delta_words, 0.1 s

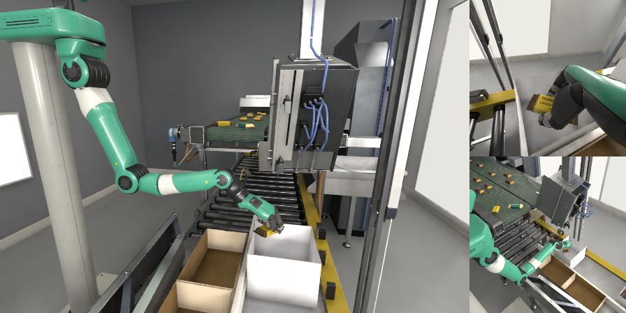R 144 468 755, 37 89 28, 67 -4 -74, 29, tips 24 23 153, 23 87 154, 8 56 79. Camera 669, 0 24 97, 100 0 0

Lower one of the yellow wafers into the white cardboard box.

R right 23 down 46 near 9 tipnear 2 ccw 1 tipleft 6 close 16t501517497i502484497m500500500
